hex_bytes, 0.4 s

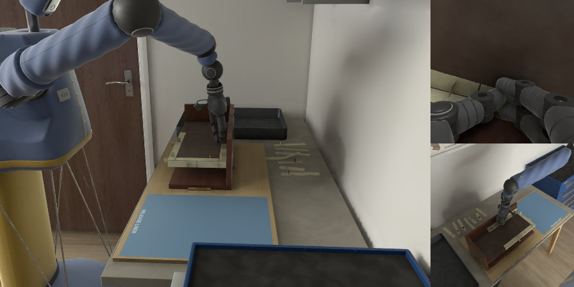R 22 503 1450, 13 99 8, -22 -6 97, 0, tips 0 -7 175, 15 2 176, -15 6 177. Base. Camera 649, 0 34 94, 100 0 0

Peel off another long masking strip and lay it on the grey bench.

806845800800800800FFF800800800800800800800800800800800800
